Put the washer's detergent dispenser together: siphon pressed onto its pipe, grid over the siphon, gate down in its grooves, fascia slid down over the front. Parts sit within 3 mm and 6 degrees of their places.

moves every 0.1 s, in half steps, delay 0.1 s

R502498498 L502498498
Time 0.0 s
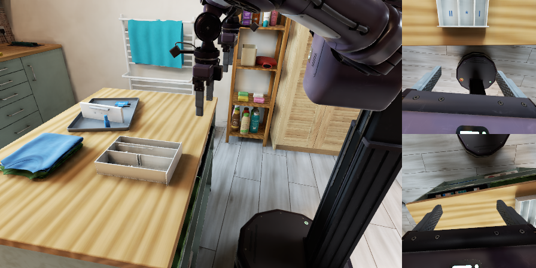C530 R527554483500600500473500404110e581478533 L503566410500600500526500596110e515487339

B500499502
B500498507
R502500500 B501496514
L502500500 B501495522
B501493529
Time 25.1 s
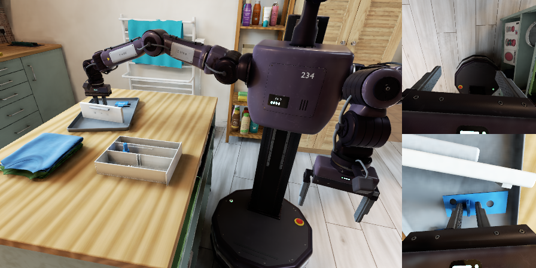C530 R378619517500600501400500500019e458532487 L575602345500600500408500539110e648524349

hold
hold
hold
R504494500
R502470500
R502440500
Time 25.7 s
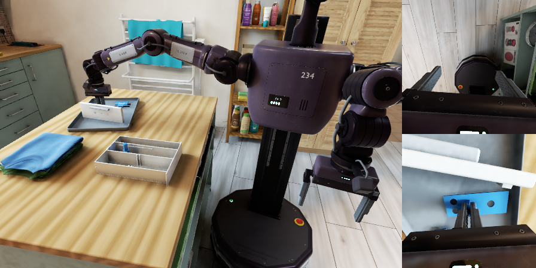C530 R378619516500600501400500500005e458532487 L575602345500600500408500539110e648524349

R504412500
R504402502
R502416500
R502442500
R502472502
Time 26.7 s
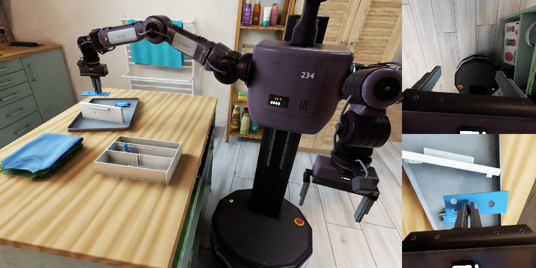C530 R378595516500600501400500501005e461520485 L575602345500600500408500539110e647524349

R550496434500504500500
R559498421
R561496417498504500500e540436477
R561496419498506500500e540446483
R563498419e538452483
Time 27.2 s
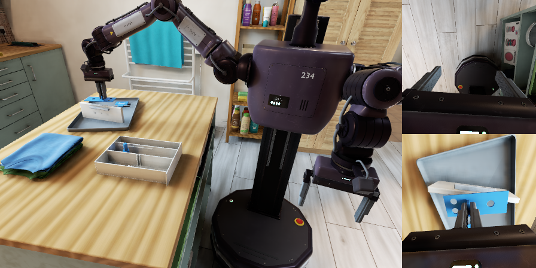C530 R392595496500600500400500504005e470501479 L575602345500600500408500538110e647524349

R563498417500504498500e538458481
R563498417500504498500
R563498417498504500500e534470497
R563498419498506500500e529480516
R561498421e519492532
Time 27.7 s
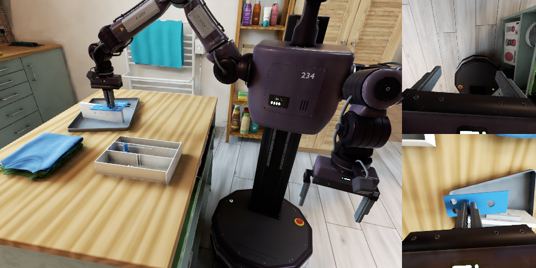C530 R408595472500600500400500509005e481489475 L575602345500600500408500539110e647523349

R561500419500504498500e511504539
R561500417500504498500e501514540
R561498417500504500500e491522541
R561498417500506500500e481530539
R563498417e469540532
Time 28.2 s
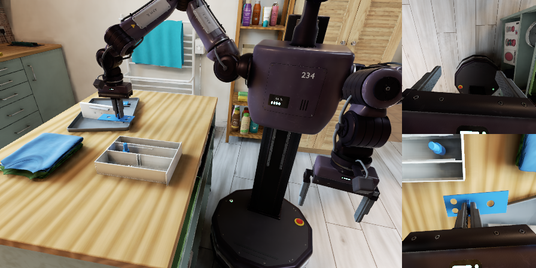C530 R424595449500600500401500513005e485491486 L575602345500600500408500539110e647523349

R563498417498504498500e458550523
R563498417498504500500e457544504
R561498419500504500500e463528481
R558508425500504500500
R550520434500504500500
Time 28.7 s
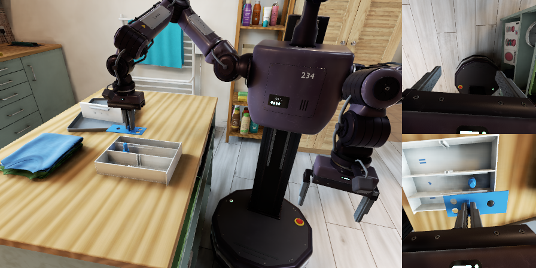C530 R440595426500600500401500517005e476501490 L575602345500600500408500539110e647523349

R531530460
R513534485
R504522498
hold
hold
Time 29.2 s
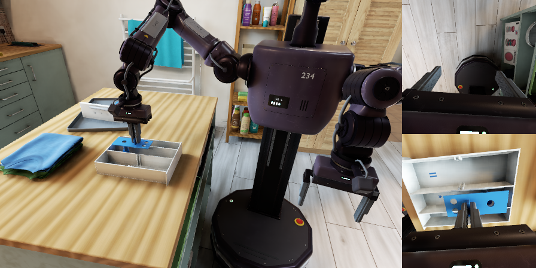C530 R446603418500600500402500518005e470505484 L575602345500600500408500539110e647523349

hold
R502502500500500498500
R502508500
R502512502492500501500
R502510504482500504500
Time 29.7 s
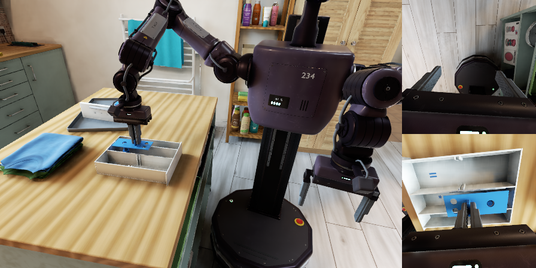C530 R446604418501600499402501518005e469505484 L575602345500600500408500539110e647523349

R504510504478500504500
R504512504480500502500
R502514502
R502514502504500500500
R502512500518500498500
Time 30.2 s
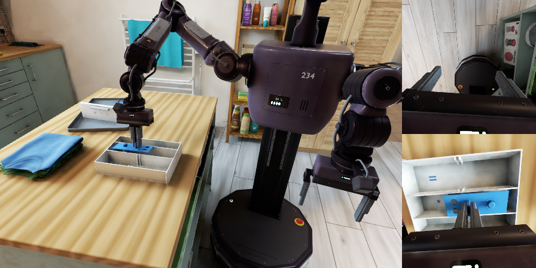C530 R446608419499599485402502518005e472509495 L575602345500600500408500538110e647524349

R502508498524500496500
R502506500518500498500
R502504500510500499500
R504502502504500498500
hold
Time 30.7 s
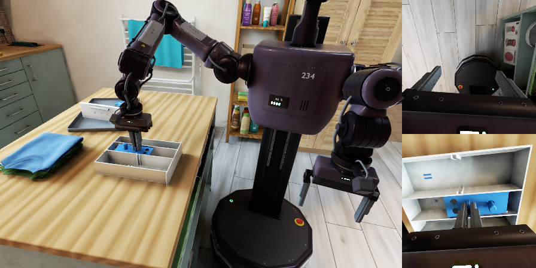C530 R446610418501600501402501518005e466510484 L575602345500600500408500539110e647523349

hold
hold
R502500502500500498514
R502500502500500498512
hold
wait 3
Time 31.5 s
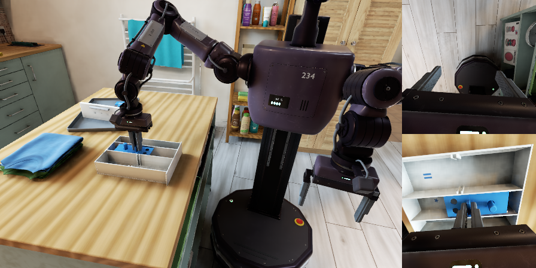C530 R446610418502600501402501518015e465510484 L575602345500600500408500539110e647524349

R504482500
R504456502
R499434510
R492424523502500500500
R480436548506498500526
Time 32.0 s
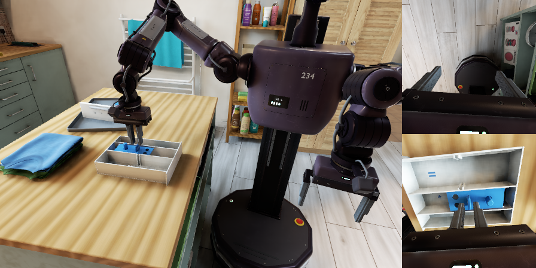C530 R445602419502600501402502518017e468507486 L575602345500600500408500539110e647523349

R467466578510494499500
R460488595510492499500
R458496599510492499500
R460498599512494499500
R460498597512494501500
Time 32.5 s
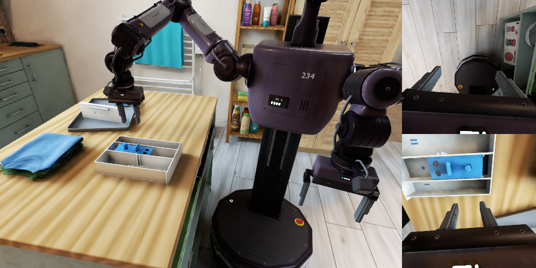C530 R437594440503600508401502513043e477500492 L575602345500600500408500539110e647524349

R460498597512492501500
R457498601512492501500
R457498601512494499500
R460498599512494499500
R460498597512494501500
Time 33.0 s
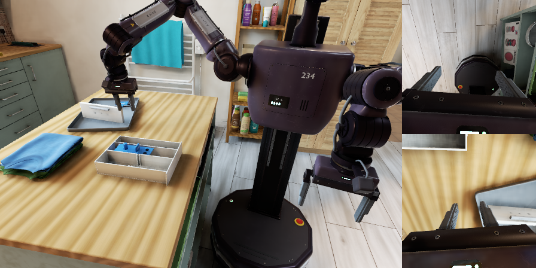C530 R425594467503598519400502507043e482496492 L575602345500600500408500539110e647524349

R460498597512492503500
R460498597512492501500
R460498597510494501500
R460498599510494501500
R460496599512492503500
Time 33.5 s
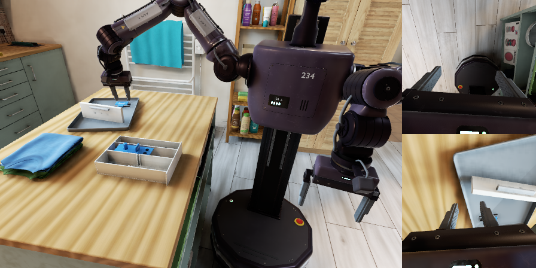C530 R413594494501596529400501501043e481496490 L575602345500600500408500539110e647524349

R458496597512492503500
R458496595512494501500
R458500595512494501500
R458504595510492503500
R465520577508494503500
